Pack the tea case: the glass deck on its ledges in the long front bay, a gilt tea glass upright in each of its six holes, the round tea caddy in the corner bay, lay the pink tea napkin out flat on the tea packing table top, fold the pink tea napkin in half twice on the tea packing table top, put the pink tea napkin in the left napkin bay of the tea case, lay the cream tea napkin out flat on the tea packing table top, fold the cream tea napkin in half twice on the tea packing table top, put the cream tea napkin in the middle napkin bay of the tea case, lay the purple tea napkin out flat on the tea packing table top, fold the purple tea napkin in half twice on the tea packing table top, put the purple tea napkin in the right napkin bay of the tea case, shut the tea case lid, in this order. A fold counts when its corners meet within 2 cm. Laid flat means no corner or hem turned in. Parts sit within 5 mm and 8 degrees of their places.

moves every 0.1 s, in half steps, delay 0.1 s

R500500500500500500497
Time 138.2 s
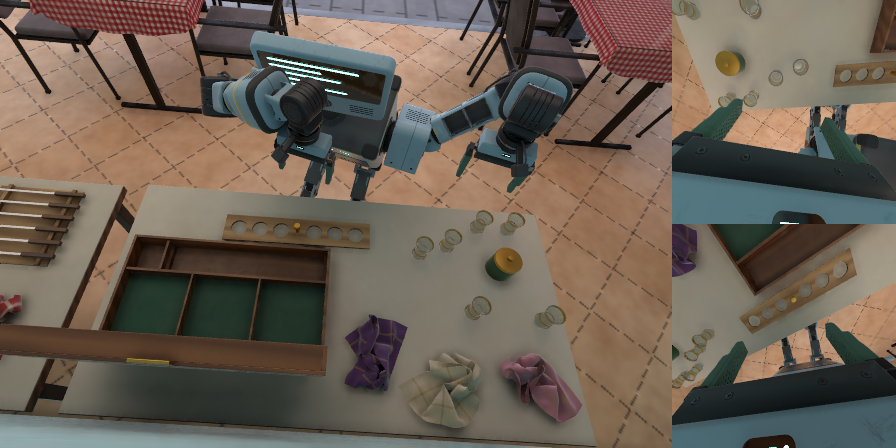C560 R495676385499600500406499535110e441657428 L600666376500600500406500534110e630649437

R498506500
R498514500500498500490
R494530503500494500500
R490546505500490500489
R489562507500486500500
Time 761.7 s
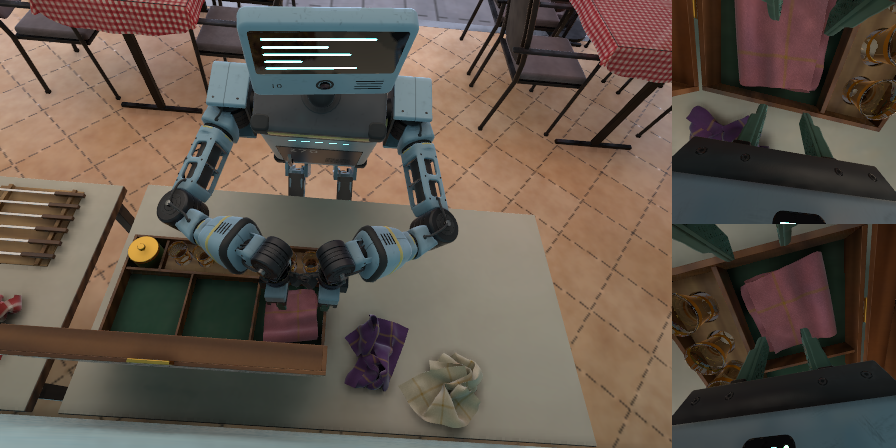C560 R484735326506599490494490401045e419702371 L511734325492599493506508600046e582702363

B501528499
B501530499
B501531499
B501533499
B501535499
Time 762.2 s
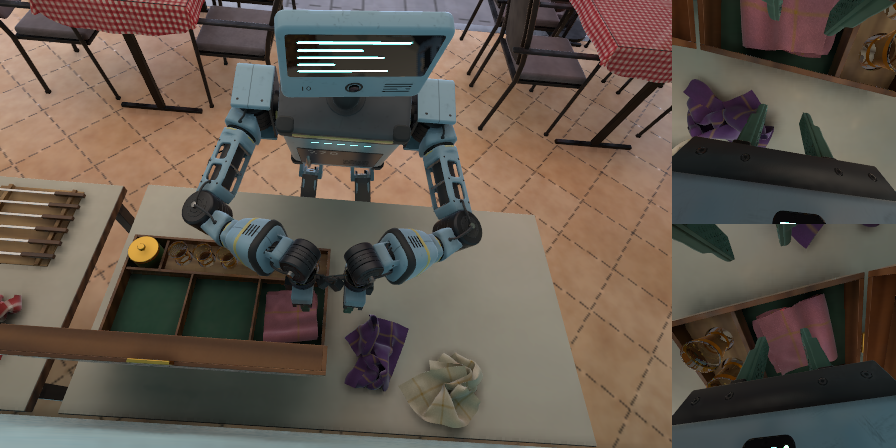C560 R500735325506599490493490401045e435702370 L527734324492599493506508600046e598702361

B502536499
B502537499
B501538499
B501538498
B501539498
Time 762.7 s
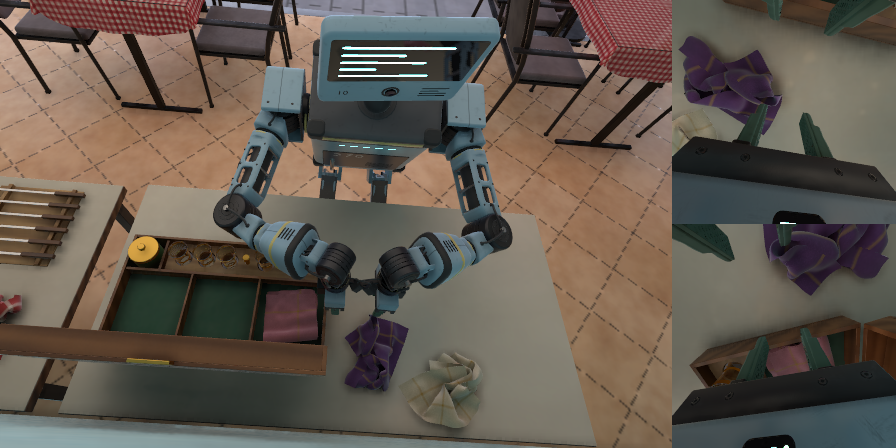C560 R518735323506599490493490401045e451702369 L545734322492599493507508599046e614702360

B501540499
B501540499
B502539499
B502538499
B501538499
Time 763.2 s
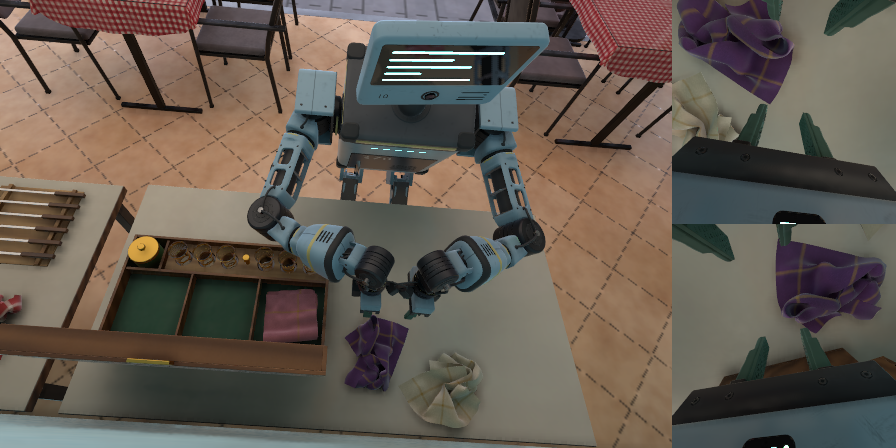C560 R539735322506599490493490401045e473702368 L566734320492599493507508599046e635702357

B501537499
B501535499
B501534499
B501533499
B501532499
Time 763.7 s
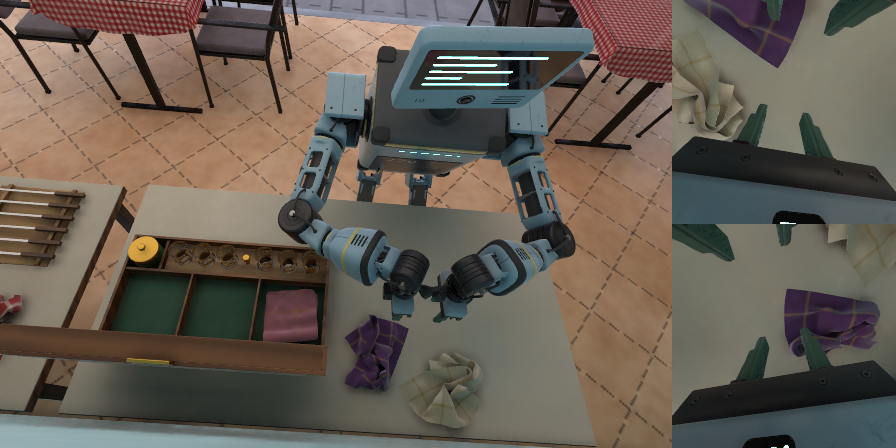C560 R560735320506599490492490401045e496702366 L587734318492599493507508599046e658702355

B501530499
B501527499
B501525499
B501523499
B501520499
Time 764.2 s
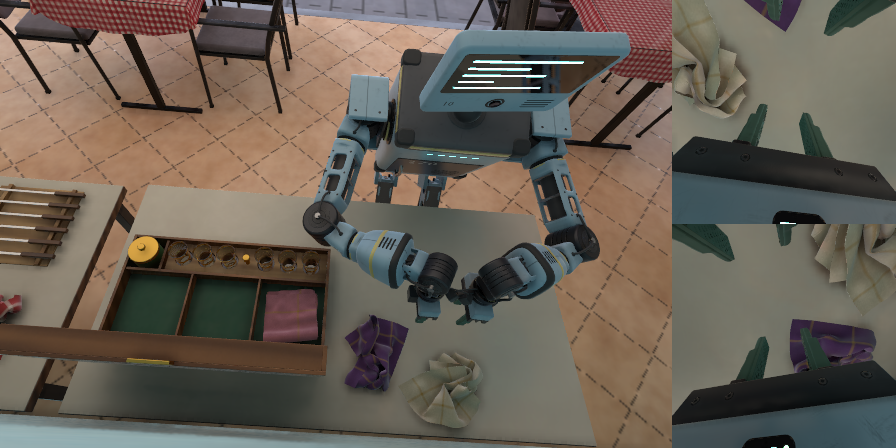C560 R573735319505599490492490401045e508702365 L600734317492599493508508599046e670702353

B501517500
B500515500
B500512499
B500509499
B500507500
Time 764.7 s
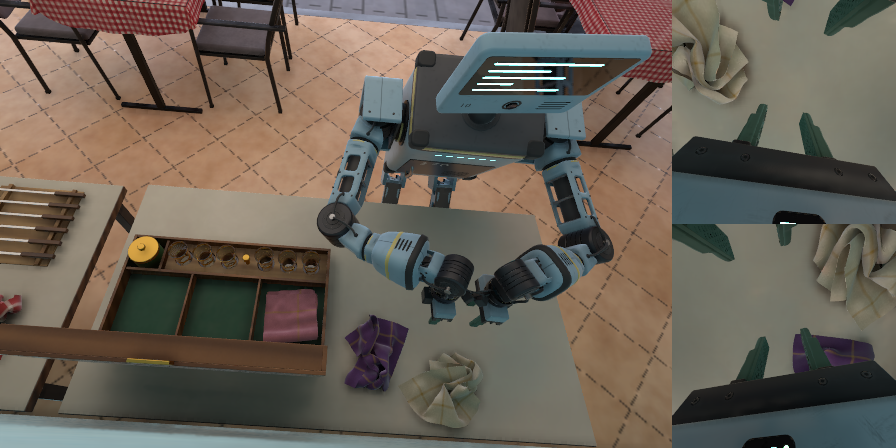C560 R581735318505599490491490401045e517702364 L608734316492599493508508599046e680702352

hold
hold
hold
hold
B504496500
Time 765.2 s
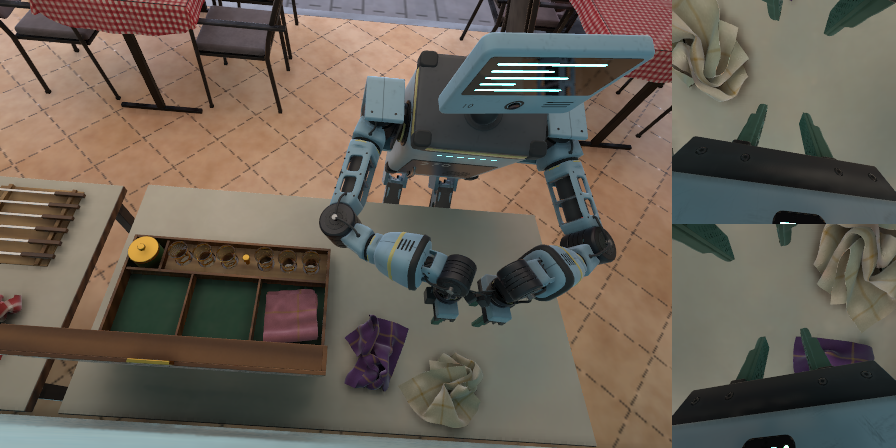C560 R582735318506599490492490401045e518702364 L609734316492599493508508599046e680702352

B511489501
B519481501
B525474501
B527471502
B526473502
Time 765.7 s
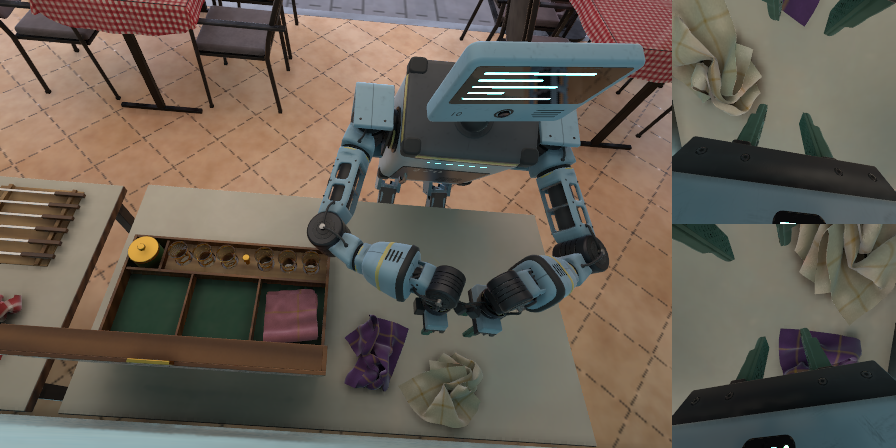C560 R571735308505599490492490401045e507702354 L598734306492599493508508599046e669702343

B522477502
B516483501
B508492500
hold
hold
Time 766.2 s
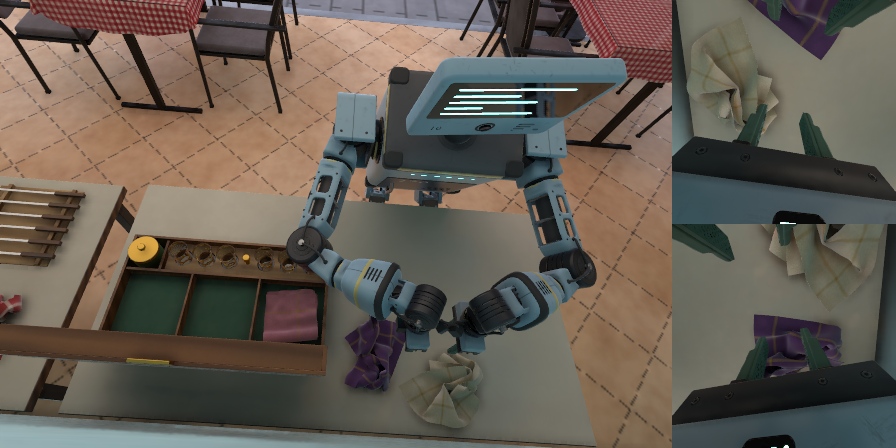C560 R563735300506599490492491401045e499702347 L590734299492599493507508599046e662702336

hold
hold
hold
hold
hold
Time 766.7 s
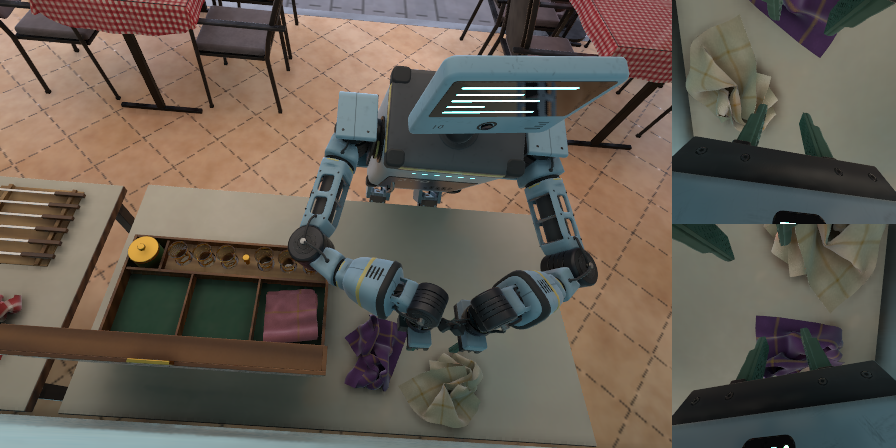C560 R564735301506599490492490401045e500702347 L591734300492599493507508599046e662702336

R496500500500496500500 L500500500500504500500
R490498501500492500500 L500500498500508500503
R484496501500488502500 L500500498500514498500
R476494504500482502503 L500500498498522498494
R470492505498474502500 L500500496498528498500
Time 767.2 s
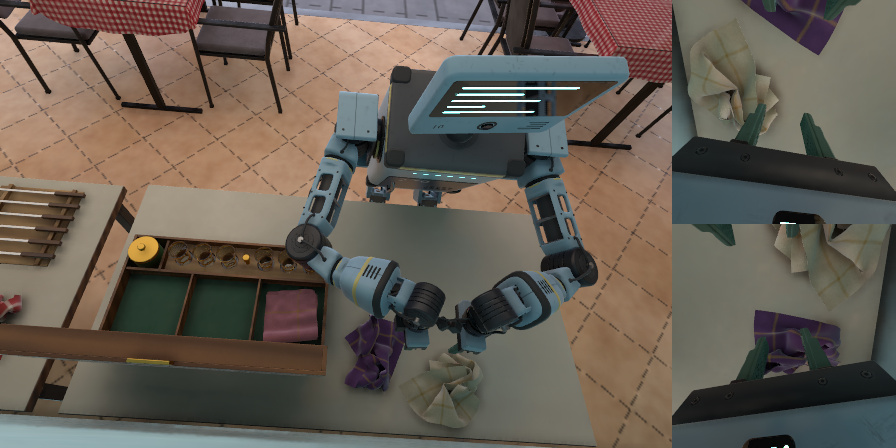C560 R560734302506599491502491400047e497701348 L591734299492599493518508598047e662701336

R464490503498472502496e467482509 L502498496498530498495
R464490503500472502500e469478509 L502498496500532498500
R462492503500470502497 L502500496500534498500
R464492503500470502500 L500500496498532498500
R464492503500472504500 L500500496498532498500
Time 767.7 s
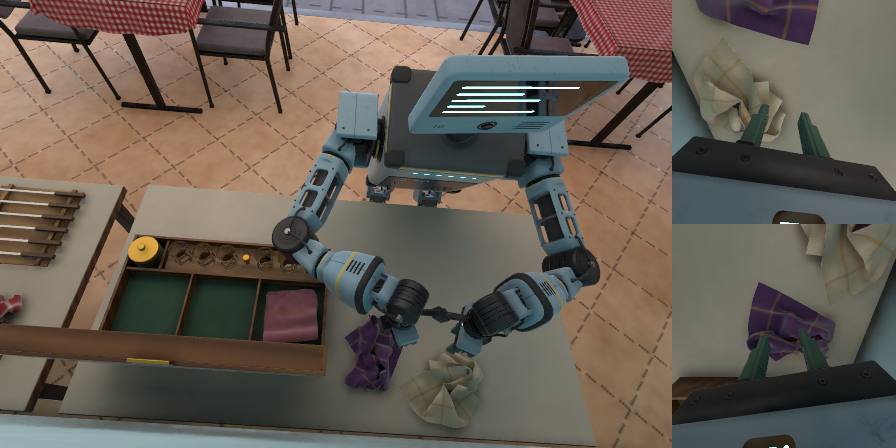C560 R550732302506599491529490405041e488698351 L591734298492600494547509588042e662700336

R468490501498472504500 L502498496498532498500
R472492498498470504497 L502500496498532500496
R479494494498470504507 L502500496498532500500
R485496491499472506500 L500500496498532498500
R489496489499472506500 L500498496500532498500
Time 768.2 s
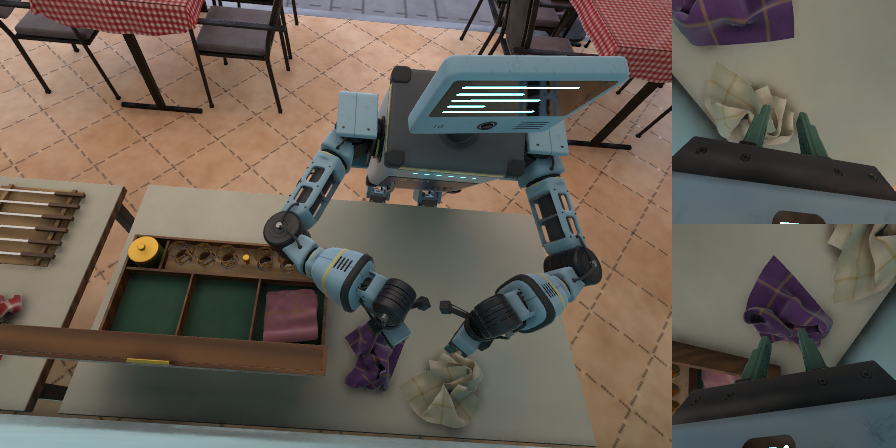C560 R543730301504600492555491417038e485696352 L591734297491600495572510569038e662699336

R489494489499472506500 L502498496500532498500
R489494489497472506500 L502500496498532498500
R489496489497472506497 L500500496498532498497
R489496489499472506507 L500500496498532498507
R491496487499472506500 L498502496496532498500
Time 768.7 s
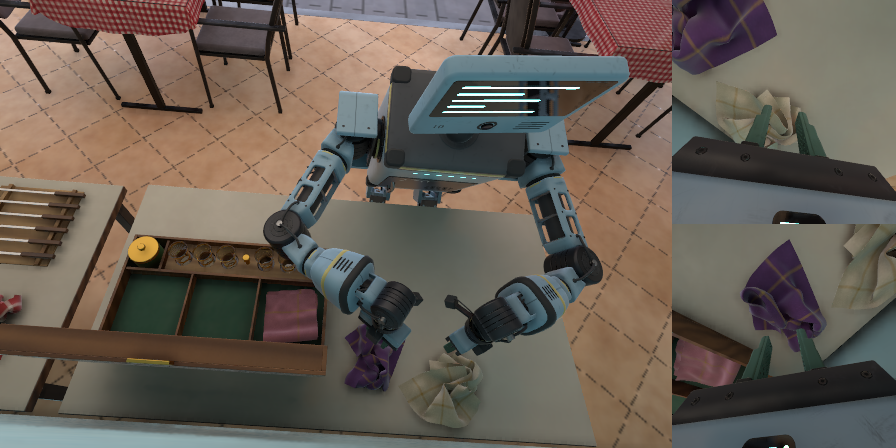C560 R540728298501600490576493435035e485693352 L592734296492600496590509544035e661697335

R491496487497472506500 L496504494496532496500
R491494487497472506500 L494506495498532496500
R489494487499472506500 L492506495498532498500
R491496489499472506497 L492504495496530498503
R491498491496476504507 L492504495496530498500
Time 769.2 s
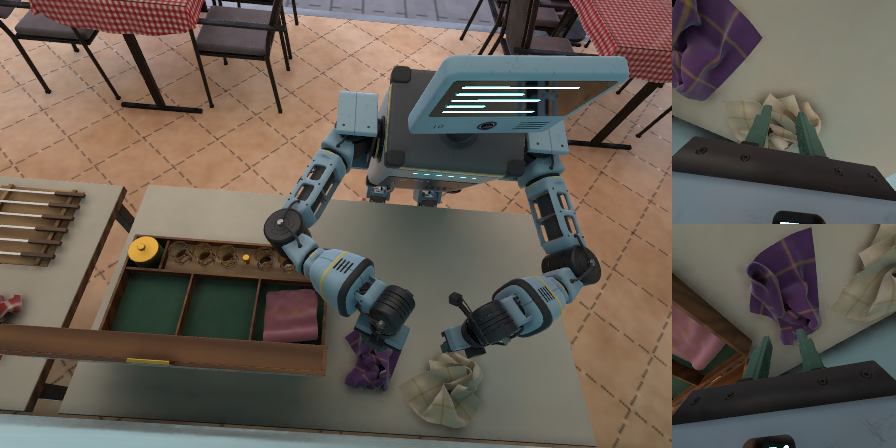C560 R538727294498599488591497458032e485691352 L590735295493600495599507514038e659697335

R491496491498480504500 L492504495496532496494e494490499
R493496493498484504500 L492504495496532496500
R498498496498490502500 L492506495498532498500
L492506495498532498500
L492506495496532498500
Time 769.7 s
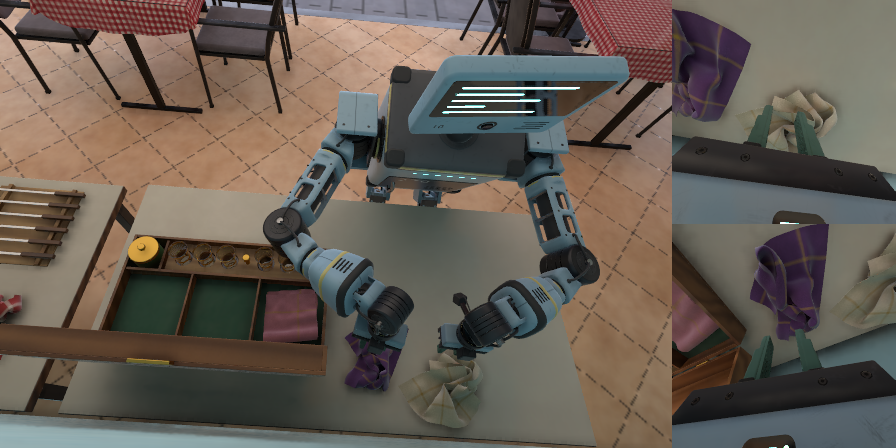C560 R537726292497599486595499470032e485690352 L588737294494600494598505483032e657695335

L492504495496532496500
L494506497498532496500
L494506497496532498503
L494506495496532498500
L494504495496532498495
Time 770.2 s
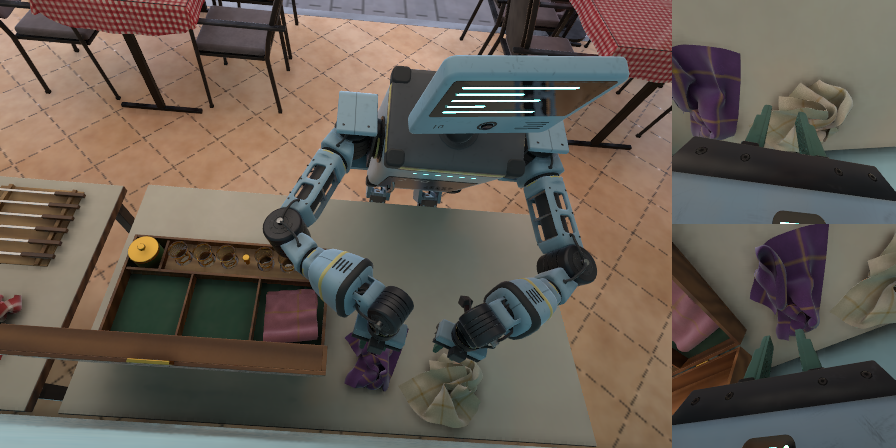C560 R537726292497599486595499470032e485690352 L586738292495600492589501453035e655695334

L492504495498530498494
L492506495498530496500
L492506495496532496500
L492504495496532498500
L494506495496530498500
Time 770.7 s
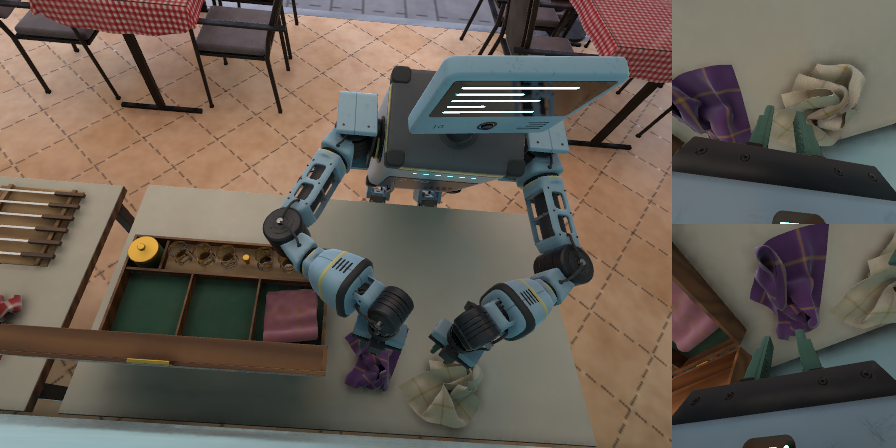C560 R536726292497599486595499470032e485690352 L584739291495599491571497429029e653695334

L496518496498524498500
L498532500498514498500
L498538502500506500500
L498536502e502512502
L500528500
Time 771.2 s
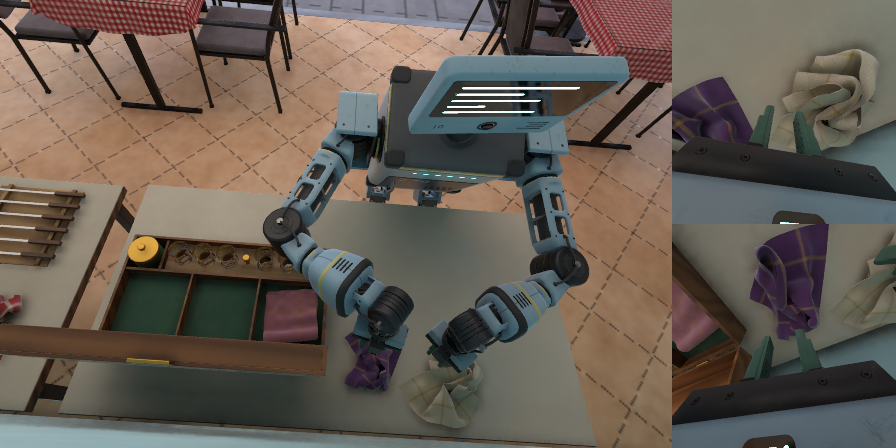C560 R537726292497599486595499470032e485691352 L583747291494599491561496421029e652698335

L500518498
hold
hold
hold
L500504500
L500506500
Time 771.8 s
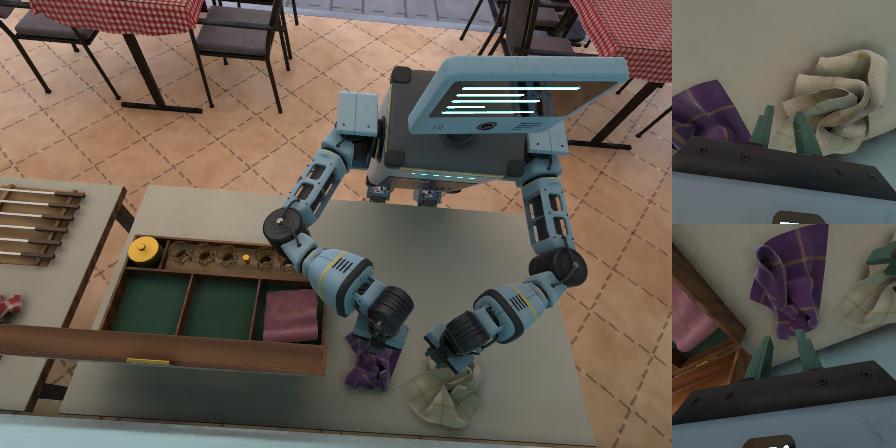C560 R537726292497599486595499470032e485691352 L583750290494599491561496421029e652699335

L500510500
L500514500
L500518500
L500518500
L500516500
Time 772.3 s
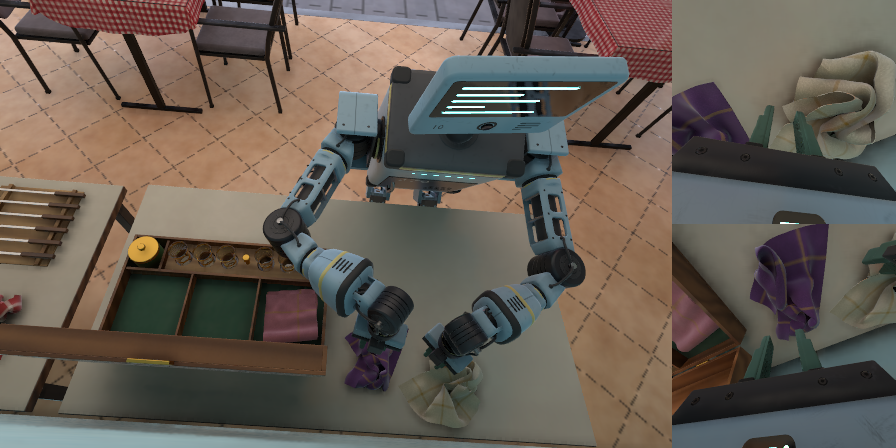C560 R537726292497599486595499470032e485691352 L583753290494599491561496421029e652701335

L500516500
L500512500
L500508500
hold
hold
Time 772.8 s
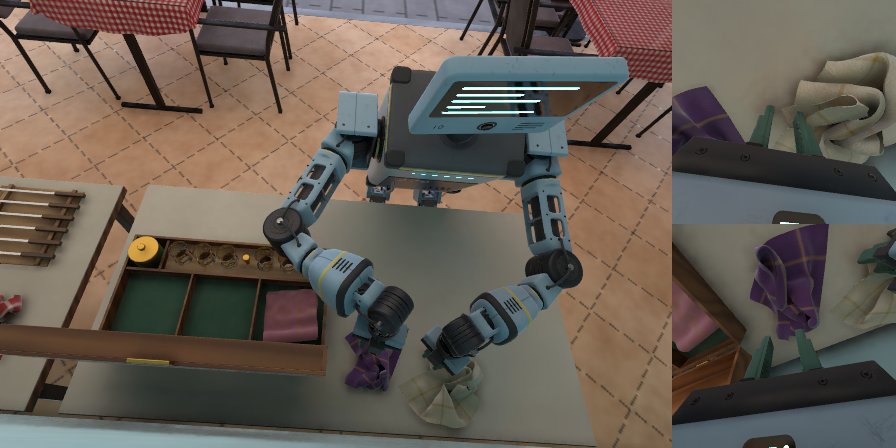C560 R537726292497599486595499470032e485691352 L583757290494599491561496421029e652702336

hold
L500502500
L500508498
L500512498
L498510500
L500508500
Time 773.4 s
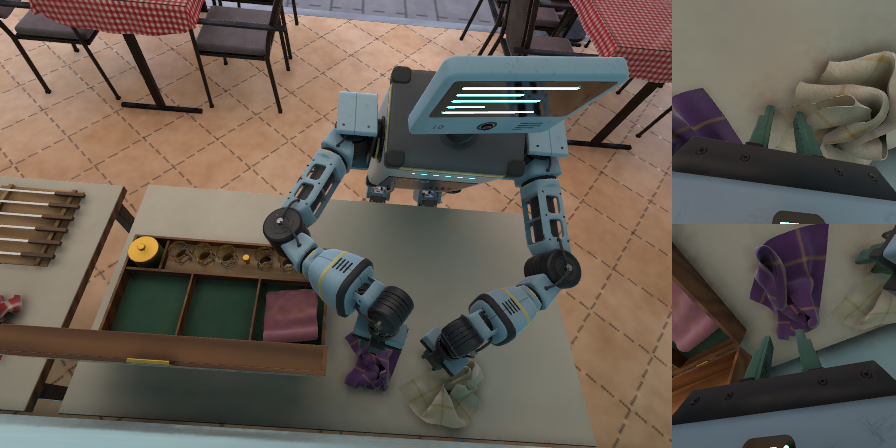C560 R537726292497599486595499470032e485691352 L583758290494599491561496421029e651703336

L500508500
R500500498 L500508500500500500500
L500506500
hold
L500504500
L500504500500500500495
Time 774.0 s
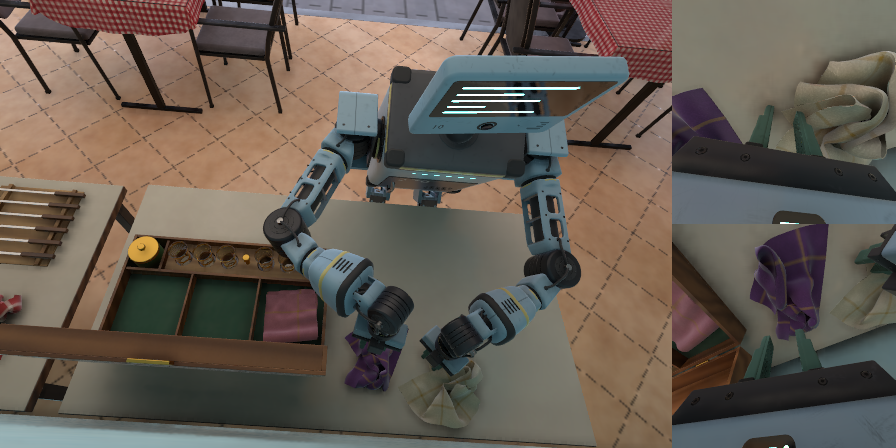C560 R537726292497599486595499470032e485691352 L583758290495599490561496421029e651703336

L502504498
L502504498500500500496
L504504496
L504504496502500500496
L504504496
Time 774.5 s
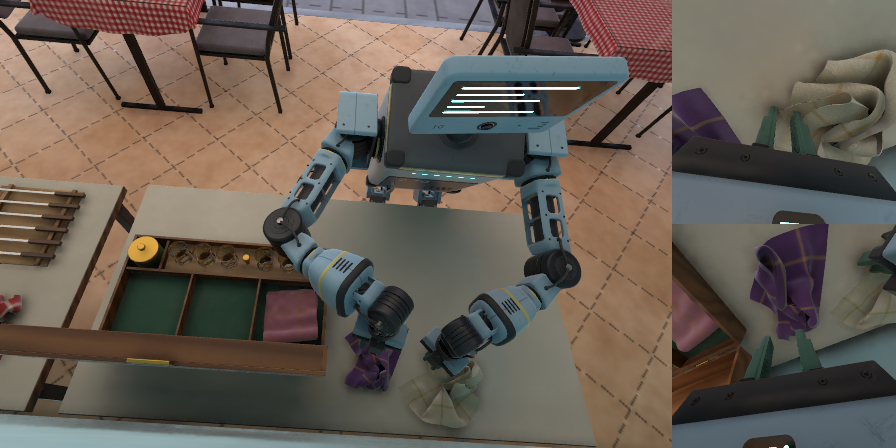C560 R537726292497599486595499470032e485690352 L583758289495599490561495421016e651703336

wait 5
L502506498
L504506498500500500494
L504504498
L504504496500500500494
hold
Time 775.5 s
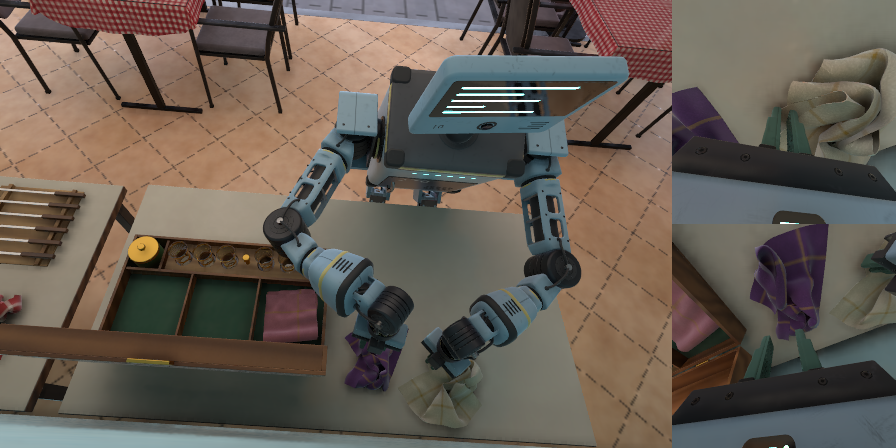C560 R537726292497599486595499470032e485690352 L584758289495599490561496421010e651703336

L502506498500500500497
L504506496
hold
L504504496
hold
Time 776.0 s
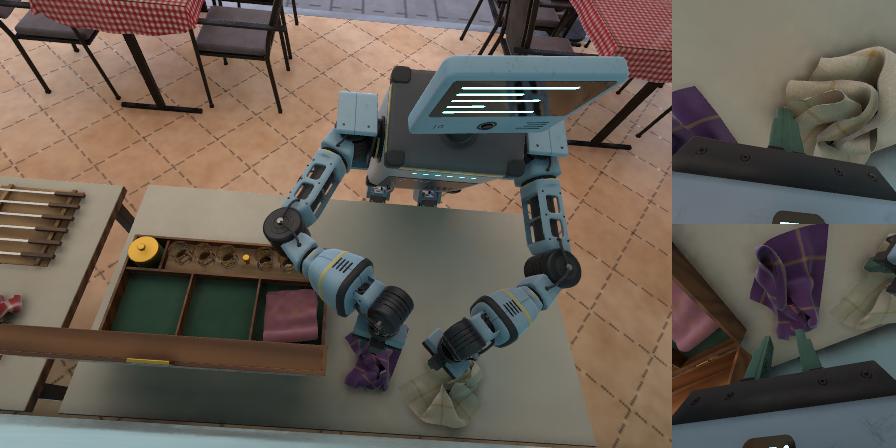C560 R537726292497599486595499470032e485690352 L584758288495599490561496421000e651703336

L504504498
hold
hold
L502506500
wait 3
L502498500
L500490502500500500509
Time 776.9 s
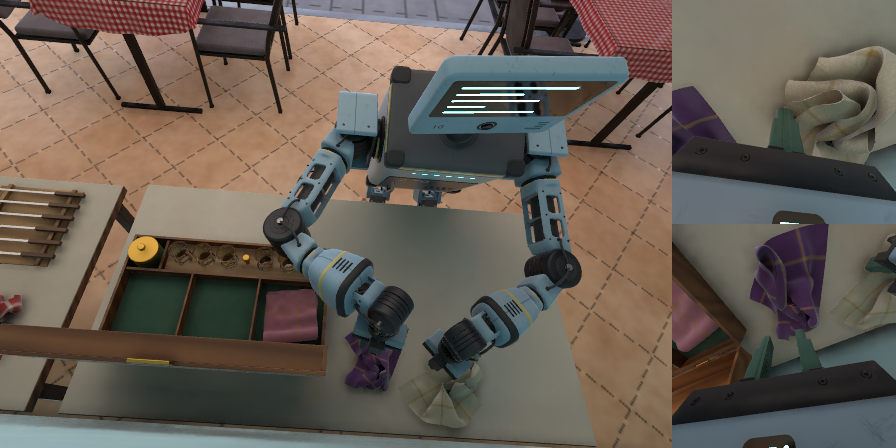C560 R537726292497599486595499470032e485691352 L584758288495599490561496421000e652702336

L498474502
L498458504500498500515
L503450508502488502500
L507448511504480504507
L513448513504474504500
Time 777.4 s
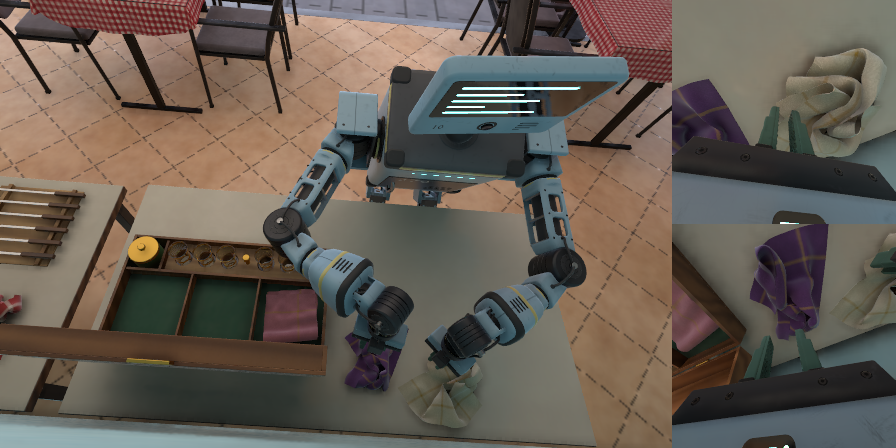C560 R536726292497599486595499470032e485690352 L585748290494599491566497425021e654698335

L517452515504468504508
L517452515504466504500
L519452512504468504504
L521458514504468504500
L523464514504468504500
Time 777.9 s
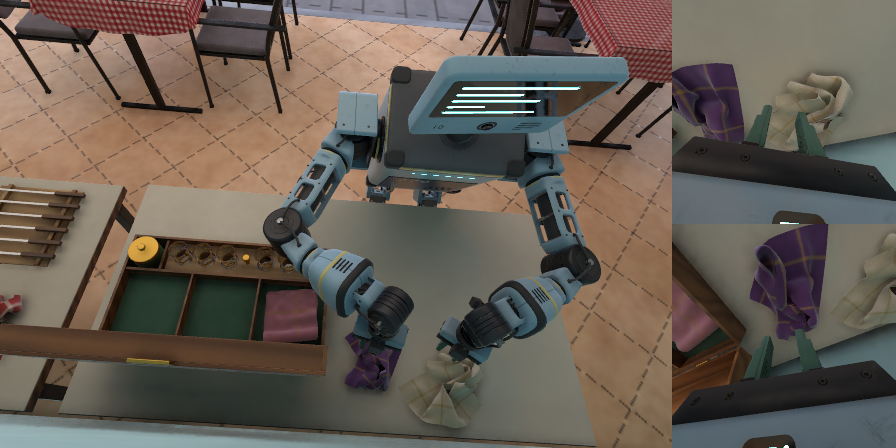C560 R537726292497599486595498470032e485690352 L589736293493599492583502445034e659695335

L527472516502468504500e532490503
L531480515500466504500e541492507
L536486517500466504500
L536486517500468504500
L534486517500468502500
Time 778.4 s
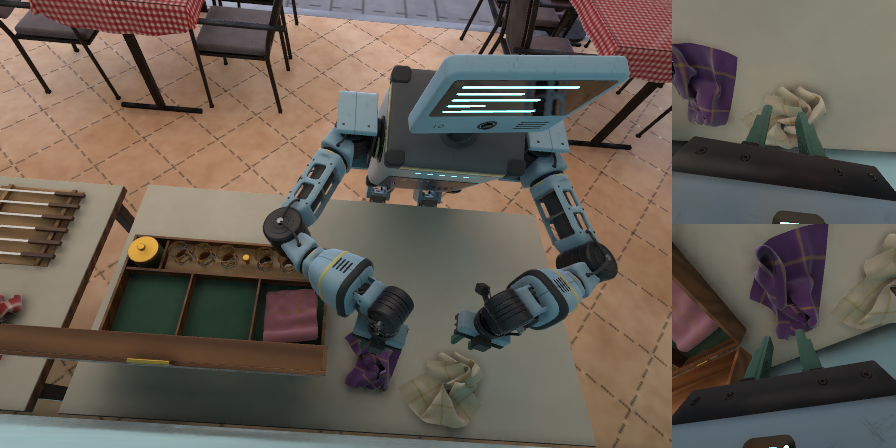C560 R537726292497599486595498470032e485690352 L596729297491599491596506474034e668693336

L532486517500468502500
L534488517500468504500
L536486517500466504500
L536486517500466504500
L534486517500468502500
